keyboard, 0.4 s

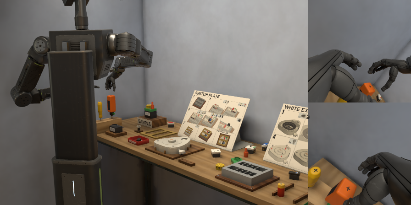R -292 399 2489, -7 100 -5, -65 -1 76, 65, tips 13 1 104, 17 78 106, 3 78 105, -11 78 102, -23 79 90. L -374 359 2368, 81 25 52, 52 7 -85, 70, tips 13 2 105, 20 -81 106, 6 -81 105, -8 -33 55, -18 -33 50. Base. Camera 669, -1 20 98, 100 3 0

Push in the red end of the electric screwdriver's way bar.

R> r6
